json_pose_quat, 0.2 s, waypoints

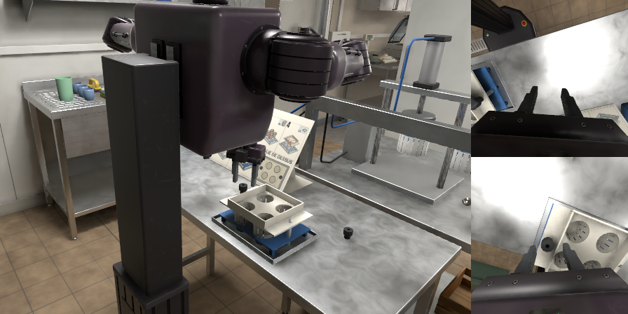R 284 123 994, 0 0 -100, 43 -90 0, 51. L 281 334 1018, 0 0 -100, 34 94 0, 45. Base. Camera -412 -619 1501, 61 69 -39, 76 -65 4
{"right": {"position": [0.284, 0.123, 0.994], "rotation": [0.000, 0.975, 0.223, -0.002], "gripper": 0.051}, "left": {"position": [0.281, 0.334, 1.018], "rotation": [0.000, 0.174, 0.985, 0.000], "gripper": 0.045}, "base": [0.000, 0.000, 0.000]}

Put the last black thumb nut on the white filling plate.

{"right": {"position": [0.304, 0.093, 1.002], "rotation": [0.001, 0.960, 0.281, -0.002]}}
